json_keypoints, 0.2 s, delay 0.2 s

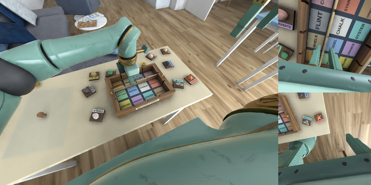R 335 -461 1085, 0 0 -100, 0 -100 0, 110. L 461 -101 866, 1 1 -100, -100 -1 -1, 22. Base. Camera 185 -27 1228, 46 -20 -86, -40 -92 0
{"right": {"points": [335.4, -460.8, 1205.1, 335.4, -396.0, 1085.0, 335.5, -526.0, 1085.3]}, "left": {"points": [459.9, -101.7, 986.0, 439.7, -101.2, 865.8, 482.1, -100.9, 866.1]}, "base": [0.0, 0.0, 0.000]}

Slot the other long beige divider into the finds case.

{"right": {"points": [335.3, -460.7, 1205.0, 335.3, -396.0, 1084.9, 335.5, -526.0, 1085.2]}, "left": {"points": [467.1, -26.9, 1029.4, 442.5, -31.6, 909.1, 493.9, -20.6, 909.6]}, "base": [0.0, -0.1, 0.000]}
